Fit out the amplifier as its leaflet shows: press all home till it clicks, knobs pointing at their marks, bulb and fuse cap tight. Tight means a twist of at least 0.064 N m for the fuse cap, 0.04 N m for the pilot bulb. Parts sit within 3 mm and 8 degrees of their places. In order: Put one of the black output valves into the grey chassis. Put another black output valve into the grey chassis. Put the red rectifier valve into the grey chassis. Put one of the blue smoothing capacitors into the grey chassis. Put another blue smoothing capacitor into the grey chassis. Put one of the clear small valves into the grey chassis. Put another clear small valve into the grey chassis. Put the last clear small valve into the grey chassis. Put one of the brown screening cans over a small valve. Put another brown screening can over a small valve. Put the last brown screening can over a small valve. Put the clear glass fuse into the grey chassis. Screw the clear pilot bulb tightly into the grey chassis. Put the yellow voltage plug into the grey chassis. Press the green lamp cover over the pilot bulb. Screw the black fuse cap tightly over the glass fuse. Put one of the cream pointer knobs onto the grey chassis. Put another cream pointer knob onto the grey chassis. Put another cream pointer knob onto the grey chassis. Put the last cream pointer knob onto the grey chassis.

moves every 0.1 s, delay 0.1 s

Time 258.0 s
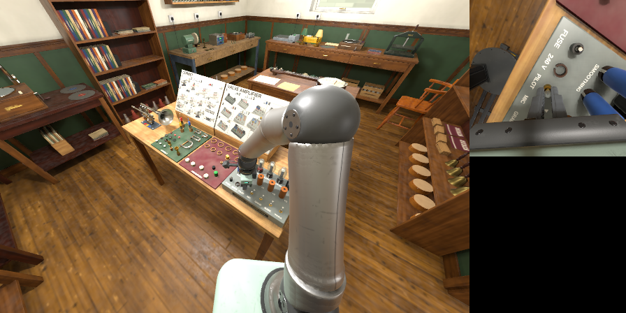C546 R513662355499600501508499600010e533533300 E505546

R500503500499538500500e486501498
R500503500499538500500
R500503500500537500500
R500503500500537500500
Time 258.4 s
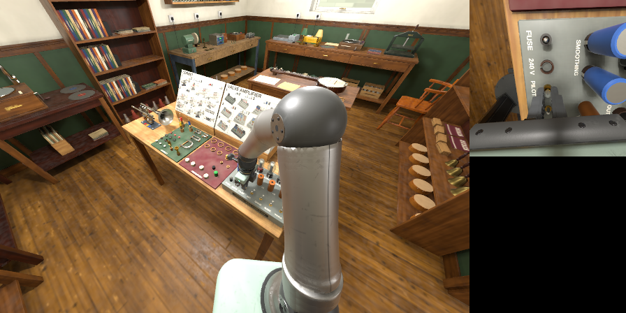C546 R513661355500600501561500579010e528533298 E505546

R500503500499537500500
R500502500499530500500
R499502500500521500500
R499502500500511500500
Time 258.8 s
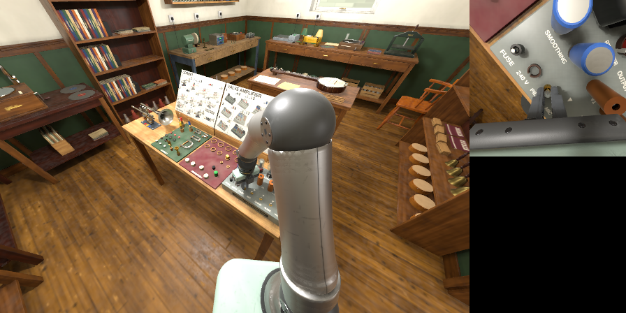C546 R513662355500600500592500539010e524533297 E505546

hold
R500502501500501501500
hold
hold
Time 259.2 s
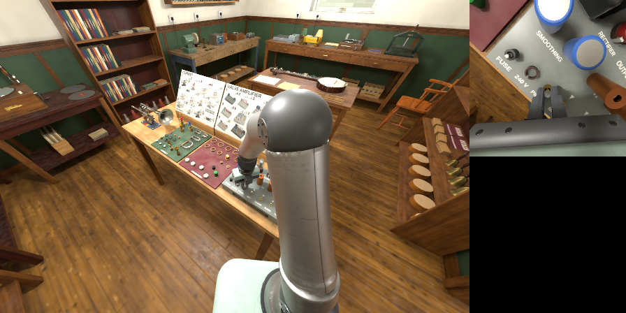C546 R513662355500600500596500529010e523533297 E505546

R500502500500508500500
R500502500500517500500
R500502500500527500500
R500502501499534500500
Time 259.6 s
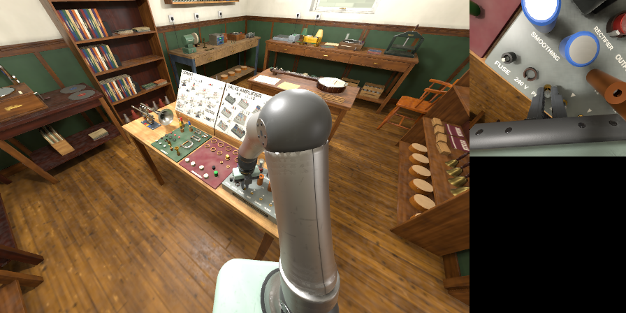C546 R514662355499600500599500517010e522533297 E505546

R500502500499537500500
R500502500500538500500
R500502500500538500500
R500502501499538500500
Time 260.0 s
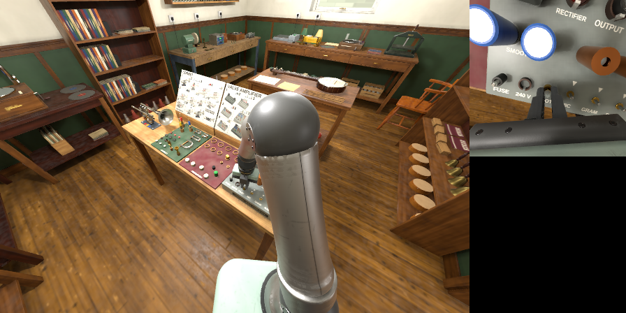C546 R514662355500600500593500464010e518534296 E505546

R500502500499538500500
R500502500500538500500e485503497
R500502500500538500500
R500502500500538500500
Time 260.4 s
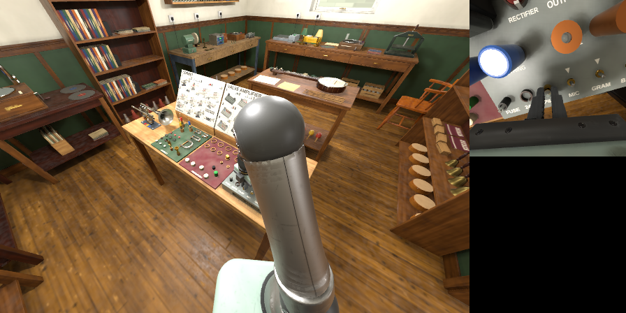C546 R514662355499600499559500419010e513535295 E505546

R500502500500538500500
R500502500500538500500
R500502500500538501500
R500502500499538501500
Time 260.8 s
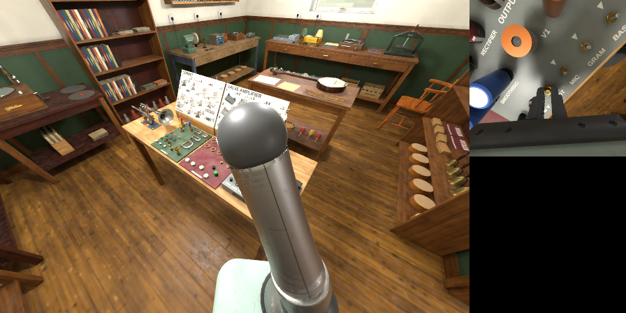C546 R514662355499600500505500400010e507536293 E505546

R500502500499538500500
R500502500500538500500
R500502500500538500500
R500502500499538500500e481509498
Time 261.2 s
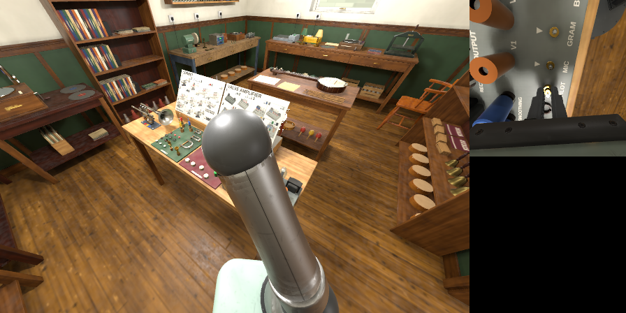C546 R514662354498600500450499414010e502538292 E505546

R500502500499538500500
R500502500500538500500
R500502500500538500500
R500502500499537500500
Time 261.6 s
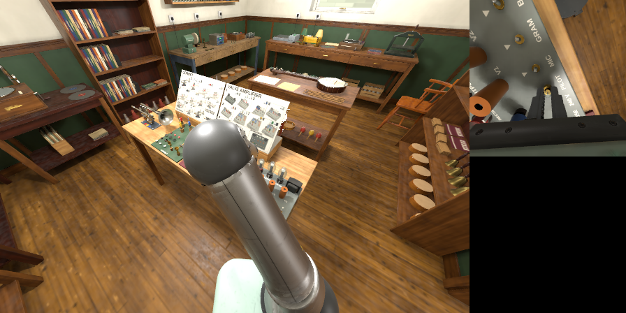C546 R514662354498600500411498455010e495541291 E505546

R500502500499530500500
R500502500500522500500
R500501500500512500500
hold
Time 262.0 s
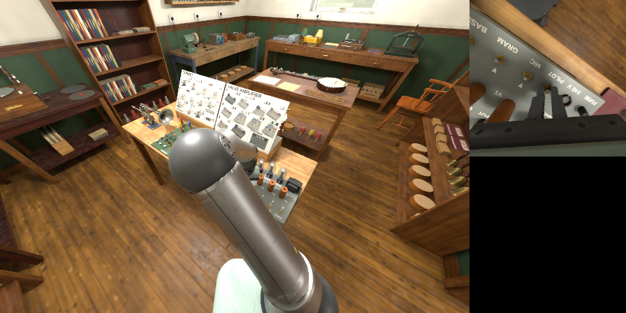C546 R514662354498600501400498498010e490544290 E505546

hold
R500501500500500500510
hold
R500500500
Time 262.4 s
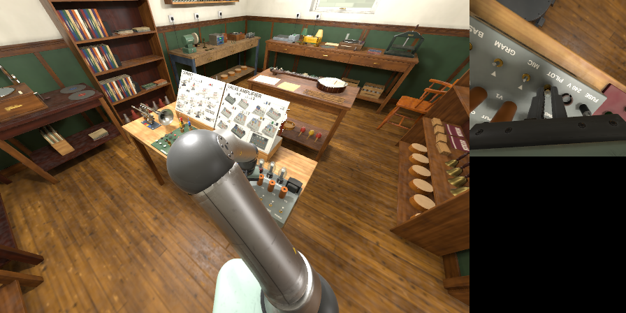C546 R514662354498600501400498502019e489545290 E505546

R500499500500499500500
R500500500500489500500
R500500500500477500500
R501500500500465500500
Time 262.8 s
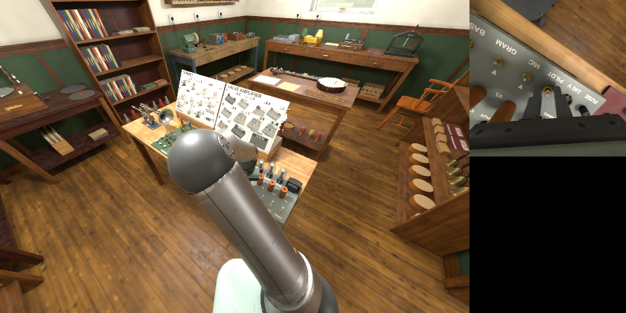C546 R514662354498600500400498494020e490544290 E505546

R500500500501454500500
R500500500501449500500
R500500500501449500500
R500500500500449500500
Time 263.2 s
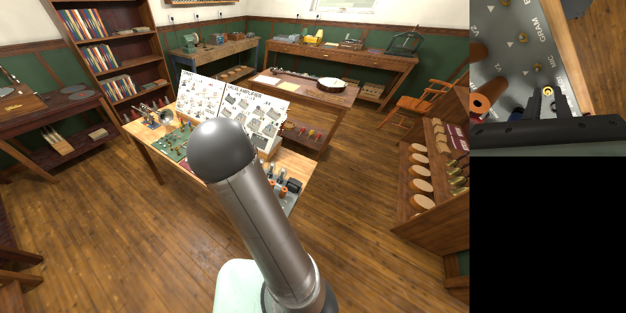C546 R514662354498600500424499435020e498540292 E505546

R500499500500449500500
R499499500501449500500e515495502
R500500500501449500500
R500500500500449500500
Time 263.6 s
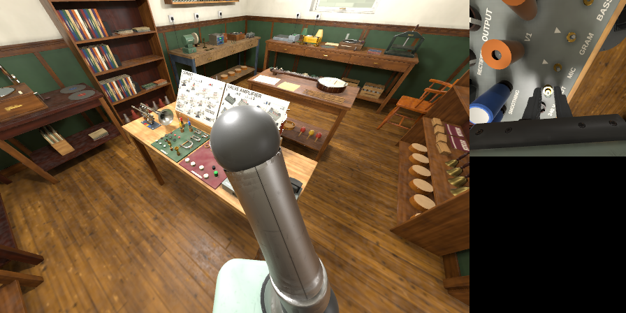C546 R514662355499600500493500400020e506537293 E505546

R501500501500449500500
R500500500501449500500
R499500500501450500500
R500500500500450500500
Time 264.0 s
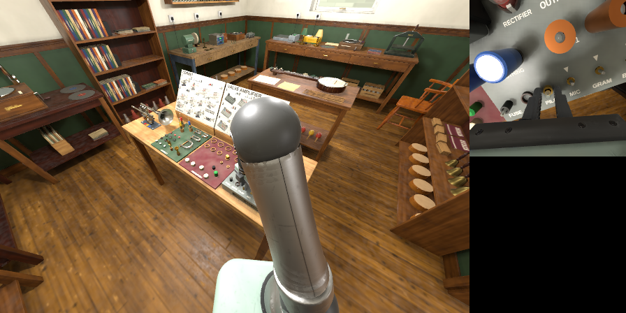C546 R514662355499600500566500425020e514534295 E505546

R500501500500449500500
R500500500501449500500
R500500499501449500500
R500500499500449500500
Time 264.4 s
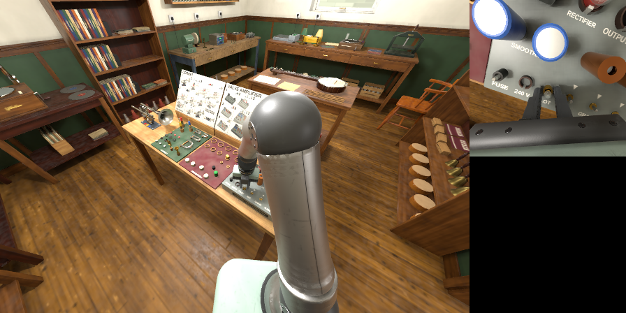C546 R514662355499600500600501493020e520533297 E505546

R500500500500449500500
R500500500501449500500
R500500500501449500500
R500500500501449500500e510500503
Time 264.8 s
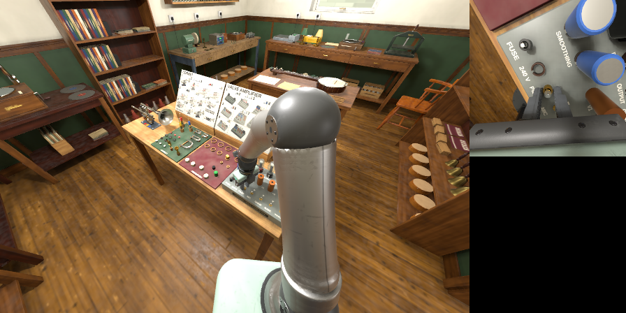C546 R513662355499600500575500566020e527533298 E505546

R500500500501449500500
R500500500501449499500
R501500500500449499500
R500500500500449500500
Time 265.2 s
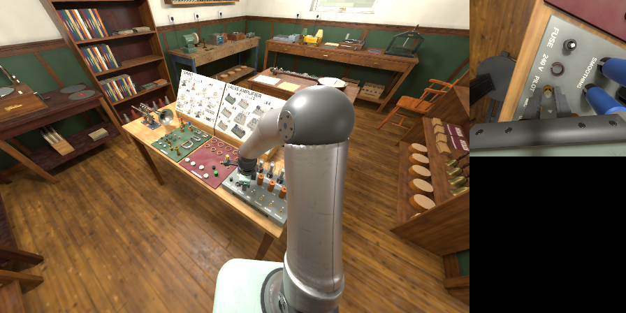C546 R513662354499600501506499600020e532533300 E505546

R500500501500449500500
R500500500501449500500
R500500500501449500500
R500499500500450500500
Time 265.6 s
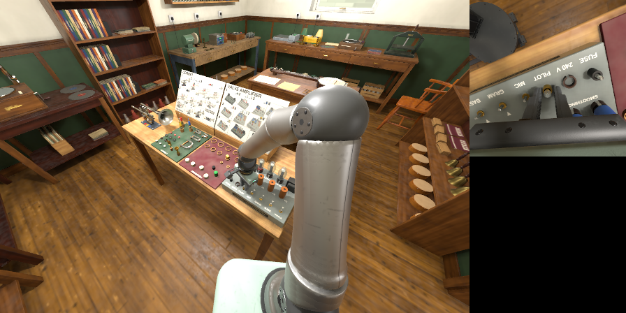C546 R513662354499600501433499575020e539533301 E505546

R499500500500449500500
R499500500501449500500e512503504
R500500500501451500500e512503503
R500500500500460500500e512503504
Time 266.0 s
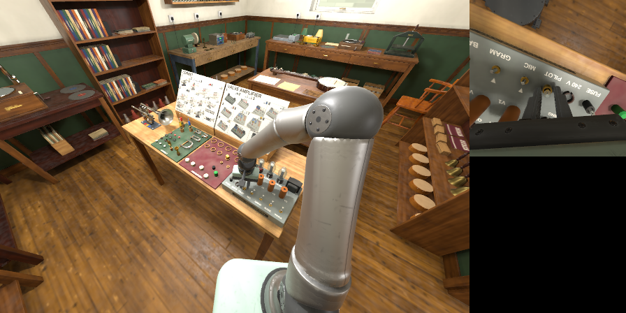C546 R513662354499600501400499506020e545535303 E505546

R501501500500472500500e513504504
R500501500500485500500
hold
hold
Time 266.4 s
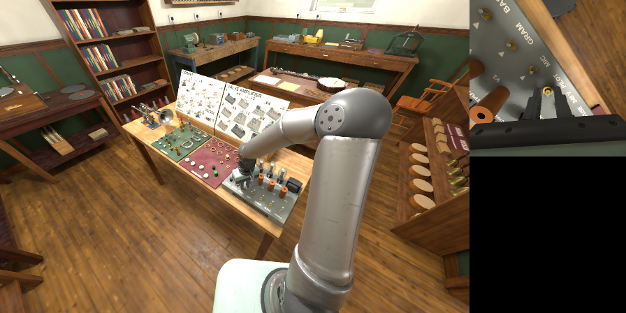C546 R514662354499600500408499461020e549536305 E505546

hold
R500500500500500501497
hold
R500500500500500500497
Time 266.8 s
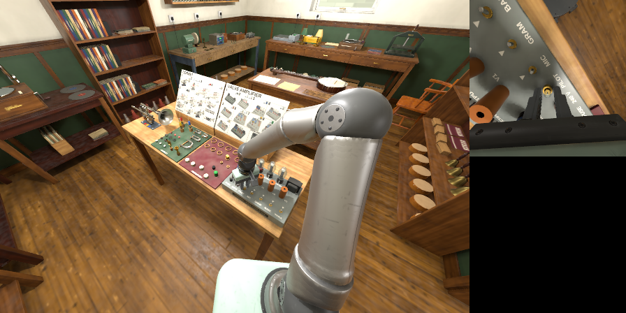C546 R514662354498600500408498461017e550536305 E505546

hold
R500500500500500500497
hold
R500500500500500500497
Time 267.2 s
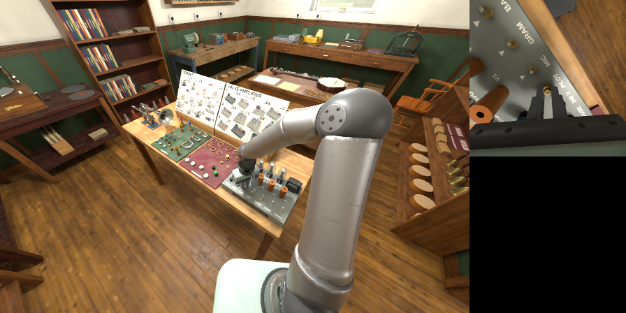C546 R514662354498600500408498461011e550536305 E505546

hold
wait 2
R500501500
R500502500500502500500e504502503
R500502500500509500500e504502503
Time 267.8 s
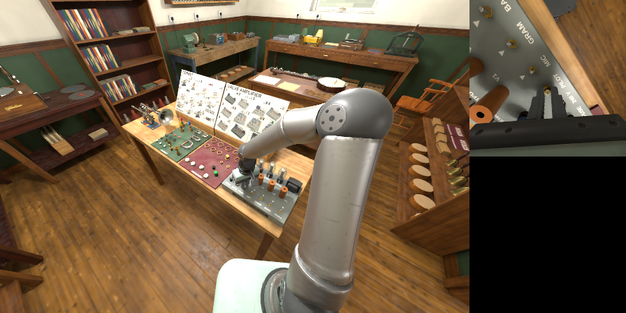C546 R514662354498600500408498461010e550536305 E505546

R500502500500519500500e498500501
R500502500500530500500
R500502500499538500500
R500502500499542500500
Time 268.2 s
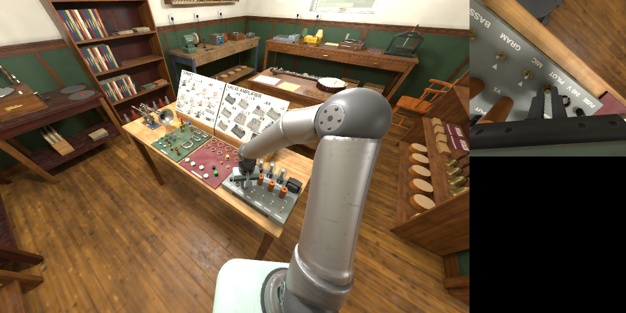C546 R513662354498600501400498495010e549536305 E505546

R500502499499543500500
R500502500500543500500
R500502500500543500500
R500502500499543500500
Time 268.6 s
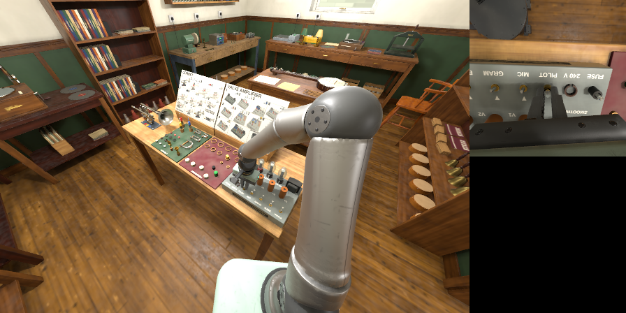C546 R513662354498600501418498557010e544534303 E505546

R500501499499543500500
R500501499499543500500
R500501499499543500500
R499501500499543500500
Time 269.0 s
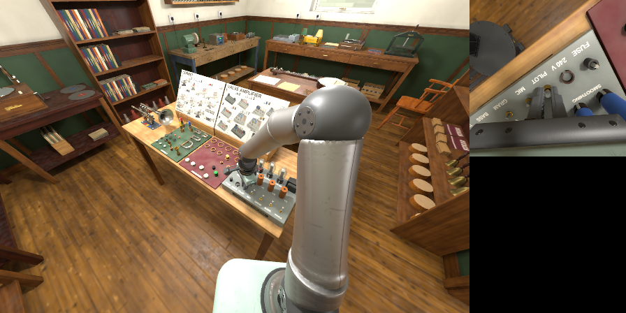C546 R513662354498600501469499595010e539533302 E505546

R499501500499543500500
R499501500499543500500
R499501500500543500500
R499501500500542500500
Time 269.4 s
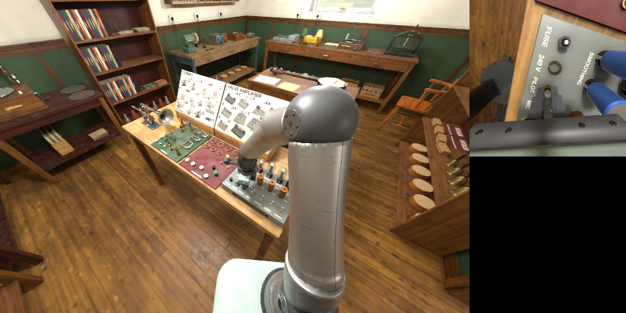C546 R513662355499600501534500594010e534533300 E505546

R499501500499542500500
R500501500499543500500
R500501501500542500500
R500501501500542501500
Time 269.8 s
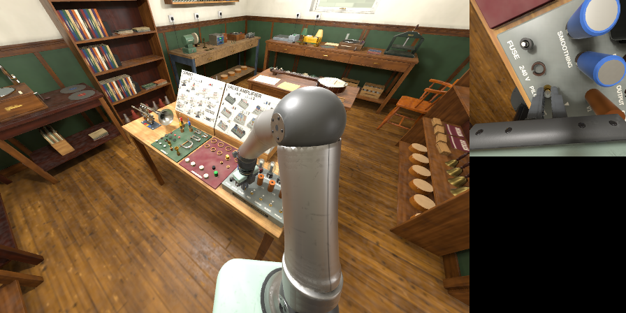C546 R513662355500600501584500554010e528533299 E505546

R500500501499542501500
R500500500499542500500e485502496
R500500500500542500500
R500500500500543500500
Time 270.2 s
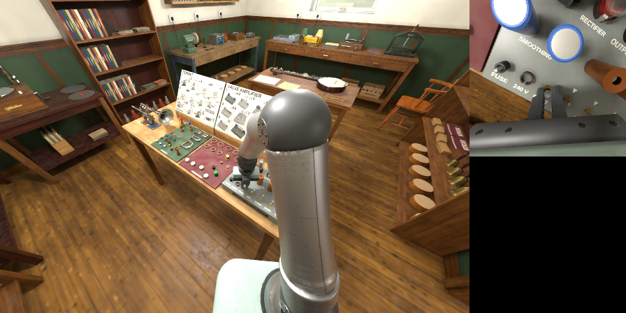C546 R514662355500600500600500492010e523533298 E505546

R500500500499543500500
R500500500499542500500
R500500500500542500500
R500500500500542500500
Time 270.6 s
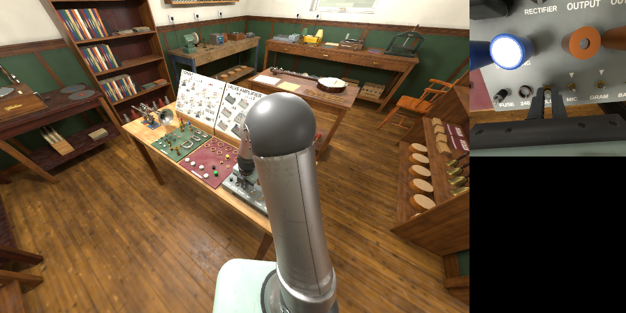C546 R514662355499600499574500432010e518534296 E505546

R500500500500542500500
R500501500500542500500
R500501500499541500500
R500501500499534500500
